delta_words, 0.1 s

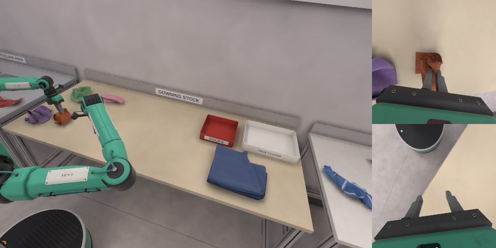R -381 703 741, 0 100 1, -41 -1 91, 61. L -785 815 1087, 20 98 -8, 89 -22 -40, 10. Base. Camera 901, 4 62 78, 100 -7 0

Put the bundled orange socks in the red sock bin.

R right 0 L left 13 down 2 away 7 tipnear 2 tipright 4 close 4 B500500500
